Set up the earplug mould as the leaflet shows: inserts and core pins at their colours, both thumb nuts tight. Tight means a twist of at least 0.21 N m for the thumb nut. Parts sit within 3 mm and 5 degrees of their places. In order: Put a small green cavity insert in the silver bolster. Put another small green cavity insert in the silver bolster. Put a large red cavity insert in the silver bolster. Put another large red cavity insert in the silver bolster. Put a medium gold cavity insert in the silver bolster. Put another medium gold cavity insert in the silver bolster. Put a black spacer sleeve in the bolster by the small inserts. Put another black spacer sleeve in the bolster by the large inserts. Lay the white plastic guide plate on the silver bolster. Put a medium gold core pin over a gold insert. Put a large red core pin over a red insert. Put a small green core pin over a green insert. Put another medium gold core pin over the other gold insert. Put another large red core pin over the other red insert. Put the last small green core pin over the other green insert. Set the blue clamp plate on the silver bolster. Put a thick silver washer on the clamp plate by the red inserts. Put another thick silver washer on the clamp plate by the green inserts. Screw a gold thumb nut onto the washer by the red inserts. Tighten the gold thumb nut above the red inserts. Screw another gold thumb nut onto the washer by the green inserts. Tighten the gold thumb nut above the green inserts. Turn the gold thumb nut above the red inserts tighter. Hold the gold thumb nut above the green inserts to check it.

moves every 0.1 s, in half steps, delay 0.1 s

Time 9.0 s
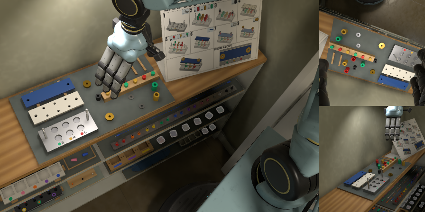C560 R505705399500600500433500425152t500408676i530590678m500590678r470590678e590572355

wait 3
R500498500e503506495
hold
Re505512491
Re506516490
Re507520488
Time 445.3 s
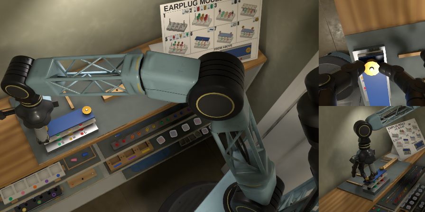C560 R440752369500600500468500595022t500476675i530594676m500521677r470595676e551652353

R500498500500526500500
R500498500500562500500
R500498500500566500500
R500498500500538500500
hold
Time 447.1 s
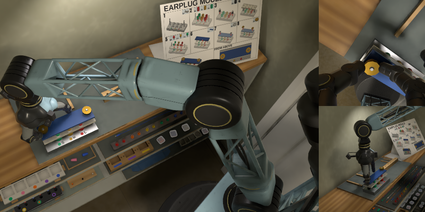C560 R440752369500600500543500590022t500476675i530594676m500521677r470595676e549652347

R500496500500572500500
R500496500500562500500
R500496500500528500500e502498501
hold
hold
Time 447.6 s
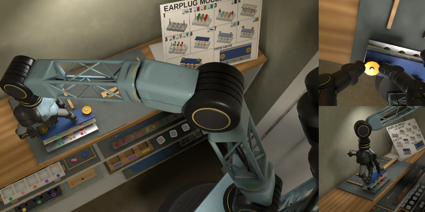C560 R440752370500600500574500567022t500476675i530594676m500521677r470595676e549652346

hold
hold
R500496500500536500500
R500496500500572500500
R500496500500562500500
R500496500500528500500
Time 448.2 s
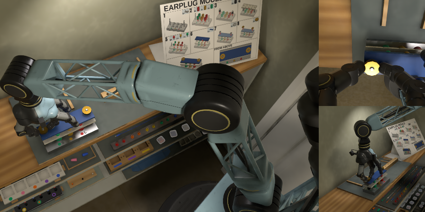C560 R440752370500600500591500541022t500477675i530594676m500521677r470595676e548652343

hold
hold
Rt500513495m500480493
Rt500503499m500495499
Rt500499500m500501500
hold
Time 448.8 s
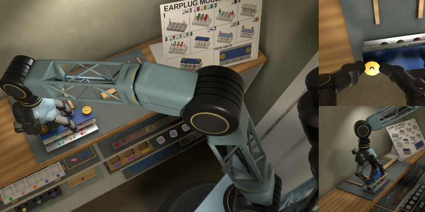C560 R440752370500600500593500536023t500476675i530594676m500523678r470595676e548652343

Rt500499500m500500499
Rt500499500m500500499
Rt500496500i500502499m500503500r500502499
Rt500495500m500503500
Rt500496500
Ri500515492m500502500r500513493
